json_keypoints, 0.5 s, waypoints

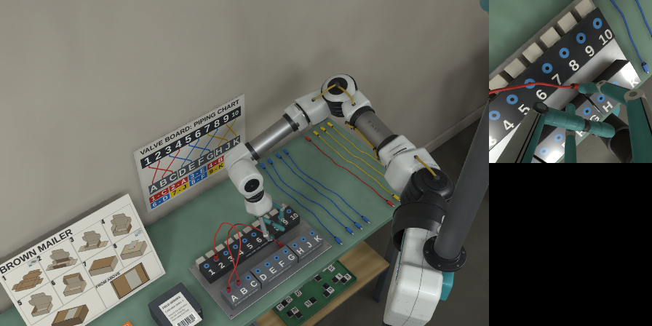R 434 -254 93, -23 -14 -96, -95 23 19, 49, tips 0 53 155, 17 10 200, -18 10 200. Base. Camera 153 752 1565, 23 -63 -74, -95 -32 -2
{"arm": {"points": [461.6, -237.4, 208.8, 467.0, -262.4, 86.6, 400.9, -246.5, 100.1], "thumb": [0.0, 53.2, 154.6], "index": [17.4, 9.6, 199.9], "middle": [-17.5, 10.0, 199.7]}, "base": [0.0, 0.0, 0.000]}

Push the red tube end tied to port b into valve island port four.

{"arm": {"points": [457.9, -241.4, 163.7, 446.8, -275.1, 44.0, 389.1, -240.8, 59.5], "thumb": [0.0, 53.5, 154.7], "index": [17.4, 9.6, 199.8], "middle": [-17.4, 9.5, 199.7]}, "base": [-0.1, -0.1, 0.000]}
